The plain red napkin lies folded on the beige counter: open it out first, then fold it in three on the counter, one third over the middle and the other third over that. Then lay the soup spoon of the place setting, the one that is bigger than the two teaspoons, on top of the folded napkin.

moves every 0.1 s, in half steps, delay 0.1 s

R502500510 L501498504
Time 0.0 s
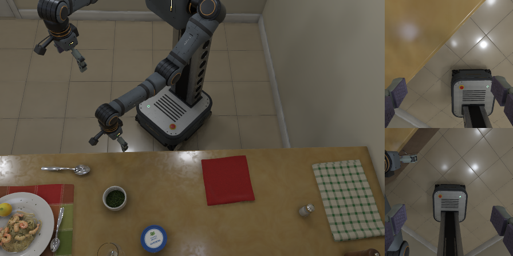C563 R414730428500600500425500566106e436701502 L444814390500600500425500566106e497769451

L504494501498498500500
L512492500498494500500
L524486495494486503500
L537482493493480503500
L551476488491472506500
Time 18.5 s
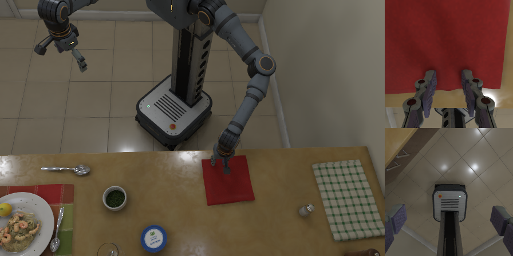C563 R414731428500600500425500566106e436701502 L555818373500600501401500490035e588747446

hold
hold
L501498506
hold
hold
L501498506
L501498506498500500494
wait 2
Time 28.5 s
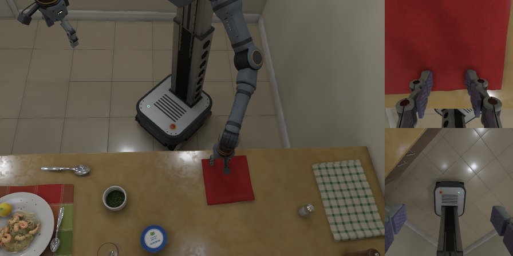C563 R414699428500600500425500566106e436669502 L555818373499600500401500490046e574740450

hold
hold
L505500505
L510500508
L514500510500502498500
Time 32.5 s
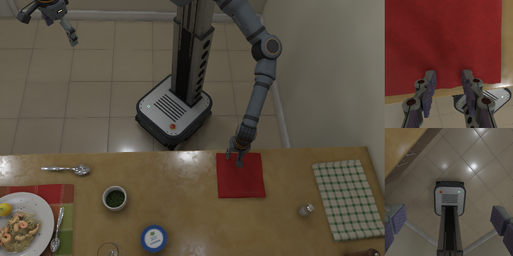C563 R414698428500600500425500566106e436668502 L571816379500600500401500510036e588727453

L511494506500544500500
L511494506500546498500
L511494506500546500500
L511494506498548500500
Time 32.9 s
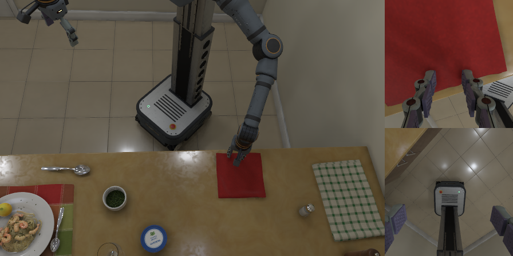C563 R414698428500600500425500566106e436668502 L572816379500600500405500532036e589726453

L511494506498548500500
L511496506500548500500
L509496506500548500500
L509496506500548500500
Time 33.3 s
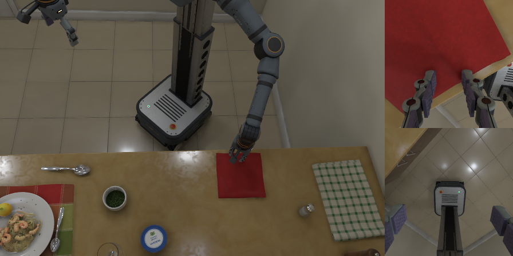C563 R414698428500600500425500566106e436668502 L574815380500600500416500554036e590725453

L510496508498548498500
L512496508498548498500
L514496510498546498500
L514496510498546498500
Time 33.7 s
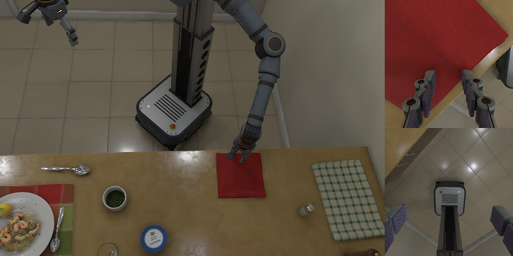C563 R414698428500600500425500566106e436668502 L576815380500600500432500574036e590723453

L514498510498546498500
L512498510498548500500
L512498508498548500500
L512500508498548500500
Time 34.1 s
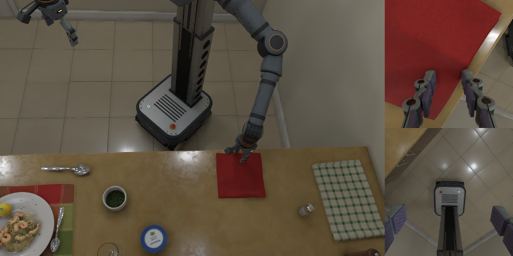C563 R414698428500600500425500566106e436668502 L578816381500600499452501588036e591721453

L510500508498548498500
L507500507498546498500
L503500506498544498500
L501500506498538498500
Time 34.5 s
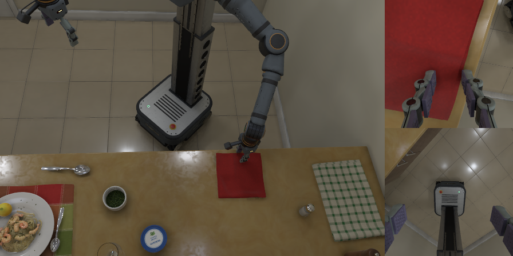C563 R414698428500600500425500566106e436668502 L579816381500600498475502597036e592720453

L499502506500532500500
L499500506500524500500
hold
L501498506
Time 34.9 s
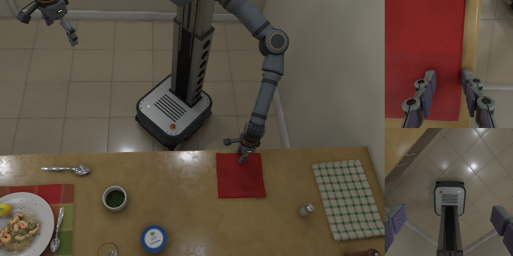C563 R414698428500600500425500566106e436668502 L579817381500600497494503600036e592720454

hold
hold
hold
L501498504
L498500502
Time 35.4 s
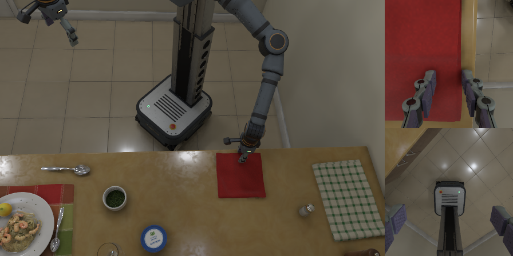C563 R414698428500600500425500566106e436668502 L579817381500600497497503600036e592720454

L500502502
L500502502
L500502502
L500502502
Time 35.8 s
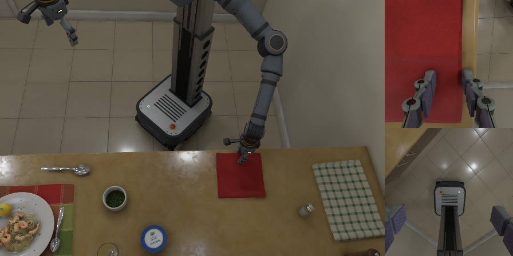C563 R414698428500600500425500566106e436668502 L579818381500600497497503600036e592722454

hold
hold
hold
hold
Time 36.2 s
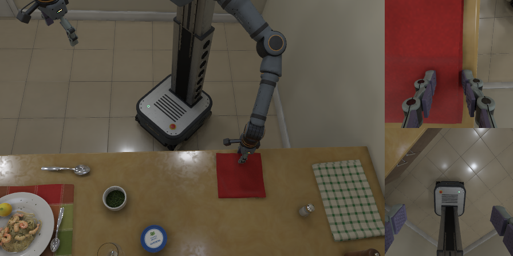C563 R414698428500600500425500566106e436668502 L579818381500600497497503600036e591723454

L501498504500500500494
hold
hold
hold
hold
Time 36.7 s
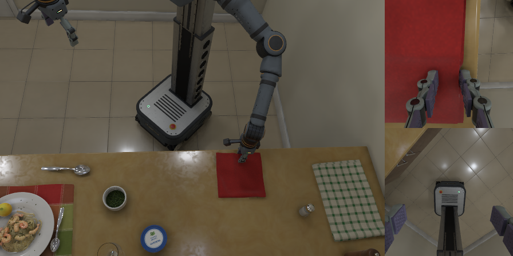C563 R414698428500600500425500566106e436669502 L579818381500600497497503600030e591723454

hold
L499498504500500500495
hold
hold
hold
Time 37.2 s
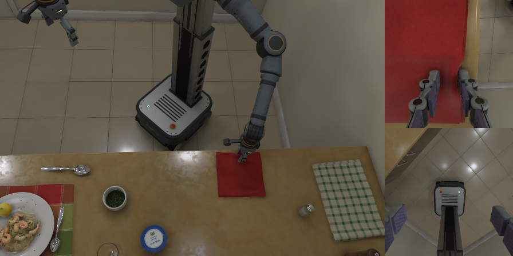C563 R414698428500600500425500566106e436668502 L579818381500600497497503600025e591723454

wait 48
L501498506500500500513
hold
hold
hold
hold
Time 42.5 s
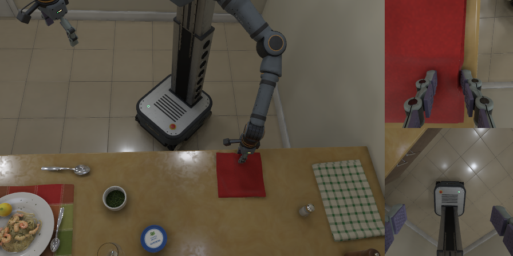C563 R414698428500600500425500566106e436668502 L579818381500600497497503600039e591723454

hold
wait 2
L500496502504500499500
L500496502508500500500
hold
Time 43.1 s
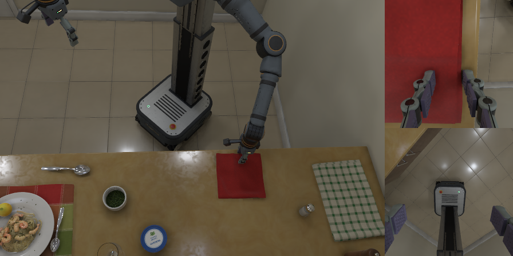C563 R414698428500600500425500566106e436668502 L579818381500600498497502600038e591723454

L501496504506500501500
hold
hold
hold
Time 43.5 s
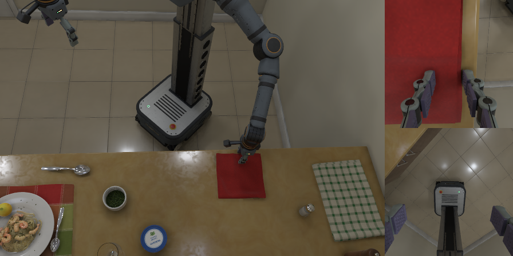C563 R414698428500600500425500566106e436668502 L579818381500600501497499600038e589726454

hold
L501498504500500500495
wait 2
R502500508
hold
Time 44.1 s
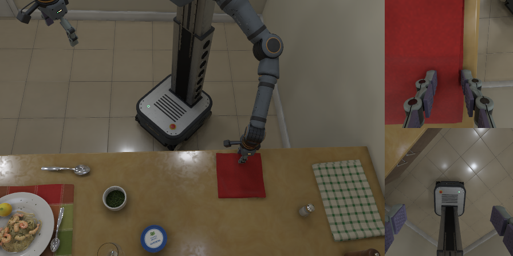C563 R414698428500600500425500566106e436668502 L579818381500600502497498600033e589726453

hold
L499498504500500500494
hold
hold
hold
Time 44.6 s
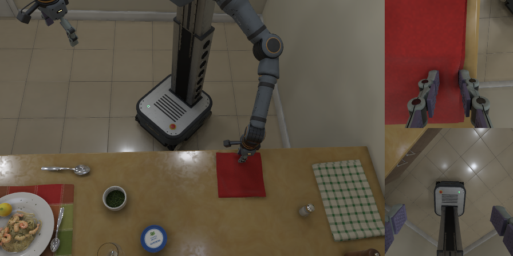C563 R414698428500600500425500566106e436669502 L579818381500600501497499600027e589726453

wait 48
L501498506500500500492
hold
hold
hold
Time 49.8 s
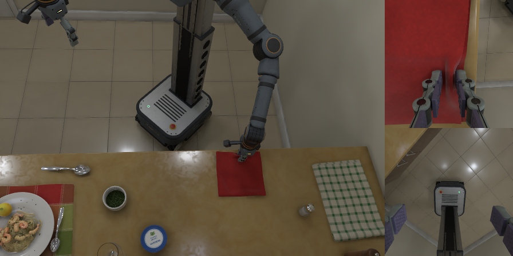C563 R414698428500600500425500566106e436669502 L579818381500600502497498600019e589726453

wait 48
L501496504500500500495
hold
hold
hold
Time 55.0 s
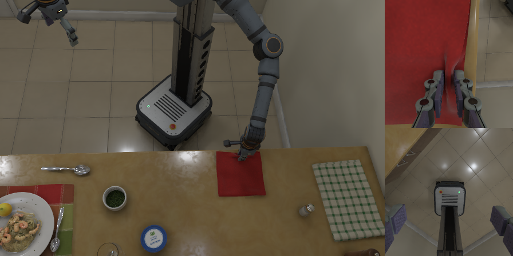C563 R414698428500600500425500566106e436669502 L579818381500600502497498600015e589726453

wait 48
L499496504500500500495
hold
L499496504500500500495
hold
hold
hold
hold
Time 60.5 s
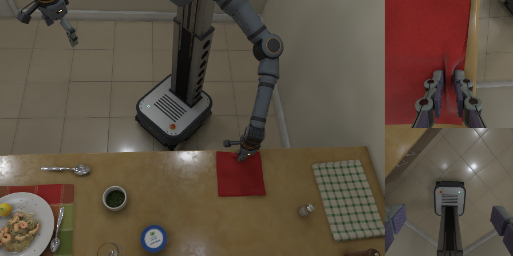C563 R414698428500600500425500566106e436669502 L579818381500600502497498600013e589726453

hold
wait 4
L501496504500500500495
L501496504500500500495
L501496504500500500495
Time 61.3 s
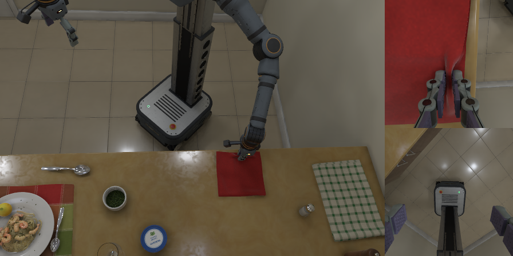C563 R414698428500600500425500566106e436669502 L579818381500600502497498600008e589726453

hold
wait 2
L499496506498500500490
hold
hold
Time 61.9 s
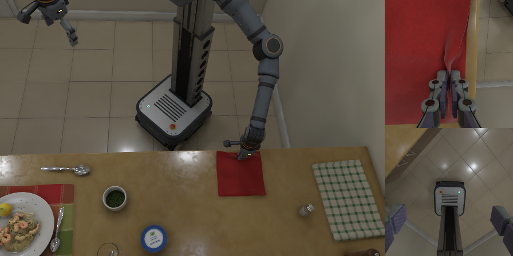C563 R414698428500600500425500566106e436669502 L579818381500600502497498600004e589726453

L501496504500500500500
hold
hold
hold
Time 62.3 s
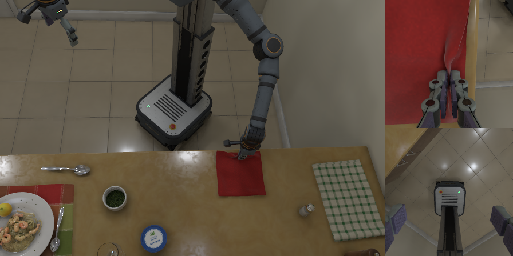C563 R414698428500600500425500566106e436669502 L579818381500600502497498600003e589726453

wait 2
L501494504
L501492504
L500486502
L500482500
L500478500
